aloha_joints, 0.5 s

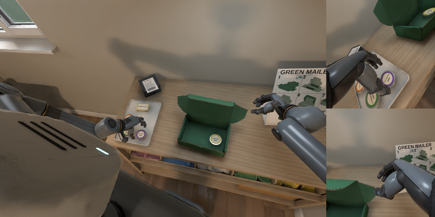R joints 33 74 -52 110 59 -28 71, 613 -204 1009, 4 61 -79, 99 -11 -3, 29, tips 16 24 124, 26 69 125, 6 70 125, -13 40 66. L joints 53 96 -119 123 -36 -28 128, 366 300 859, -1 -3 -100, -99 15 0, 70, tips 17 -3 124, 27 -90 125, 6 -90 125, -13 -40 67. Torso joints 753. Base. Camera 112 -113 1649, 45 36 -82, 44 -89 -15
[0.919, 1.676, -2.079, 2.149, -0.621, -0.487, 2.226, 0.73, 0.017, -0.003, 0.124, 0.027, -0.090, 0.125, 0.006, -0.090, 0.125, -0.013, -0.040, 0.067, 0.576, 1.287, -0.900, 1.924, 1.024, -0.485, 1.241, 0.30, 0.016, 0.024, 0.124, 0.026, 0.069, 0.125, 0.006, 0.070, 0.125, -0.013, 0.040, 0.066, 0.753, 0.000, 0.000, 0.000]

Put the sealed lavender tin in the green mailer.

[0.837, 1.530, -2.042, 1.993, -0.703, -0.511, 2.347, 0.73, 0.017, -0.003, 0.124, 0.028, -0.090, 0.125, 0.006, -0.090, 0.125, -0.013, -0.040, 0.067, 0.575, 1.289, -0.898, 1.927, 1.023, -0.486, 1.242, 0.31, 0.017, 0.024, 0.124, 0.025, 0.070, 0.125, 0.006, 0.070, 0.125, -0.013, 0.040, 0.066, 0.752, 0.000, 0.000, 0.000]
